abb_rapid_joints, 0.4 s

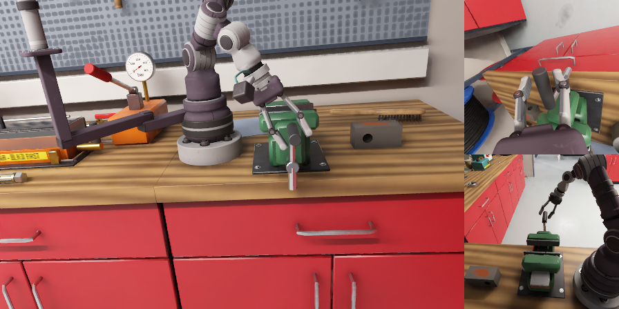R joints 9 44 -36 83 -64 29 -122, 334 -53 1011, 33 33 -88, -63 -62 -47, 35. Camera 716 -488 1201, -74 57 -36, 64 76 -9
MoveAbsJ [8.7,44.4,-36.0,83.2,-63.7,29.0,-122.1], vmax, fine, tool0;
g_MoveTo 35.3;

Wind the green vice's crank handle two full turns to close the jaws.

MoveAbsJ [10.9,41.2,-36.1,82.1,-66.7,32.7,-120.5], vmax, fine, tool0;
g_MoveTo 59.8;
